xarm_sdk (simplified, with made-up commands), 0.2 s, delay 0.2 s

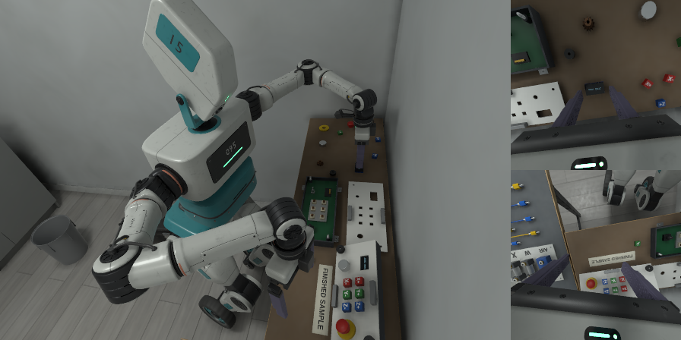R 467 -229 170, 0 0 -100, 0 100 0, 128. L 420 398 48, 1 0 -100, -29 96 -1, 64. Base. Camera 664 -516 868, -48 57 -67, 84 53 -16
right.set_servo_cartesian([466.5, -229.3, 169.7, 180.0, 0.1, 180.0])
right.set_gripper_position(850)
left.set_servo_cartesian([420.1, 398.4, 47.8, -179.6, 0.5, -163.2])
left.set_gripper_position(427)
base.move(0.0, 0.0, 0.0)

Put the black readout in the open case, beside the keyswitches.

right.set_servo_cartesian([466.4, -229.6, 169.7, 180.0, 0.0, 180.0])
left.set_servo_cartesian([420.4, 398.0, 42.4, -179.8, 0.6, -163.0])
